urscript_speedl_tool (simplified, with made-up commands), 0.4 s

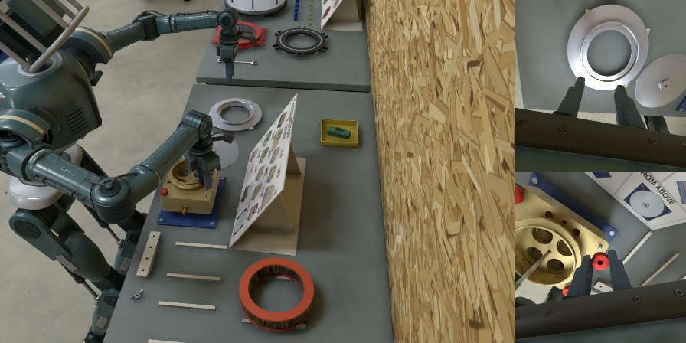R -162 1041 1066, 0 100 0, 65 0 -76, 24. L -111 1047 1624, -2 98 -17, -10 -18 -98, 43. Base. Camera 2019, -1 68 73, 100 1 0

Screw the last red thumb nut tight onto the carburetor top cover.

right: speedl(in_tool([0.000, 0.001, 0.007, 0.00, 0.00, 0.00]), a=5)
right: rq_move(255)
left: speedl(in_tool([0.000, 0.000, 0.000, 0.00, 0.00, 0.00]), a=5)
left: rq_move(154)
set_base([0.000, 0.000, 0.000])
